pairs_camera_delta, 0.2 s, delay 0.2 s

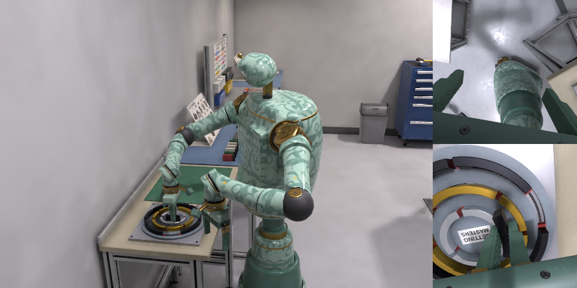R -180 306 1702, 3 93 35, -17 36 -92, 12. L -1 320 1371, 3 94 35, -52 -28 81, 110. Base. Camera 1804, -3 -94 -35

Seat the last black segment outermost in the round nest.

R: position x=-3 y=+28 z=-49 rotation rx=-0.9 ry=-12.0 rz=-4.1 grip=-12 | L: position x=+0 y=+0 z=+0 rotation rx=+0.1 ry=+0.0 rz=+0.0 | base forward=+0 left=+0 turn_left=+0.0
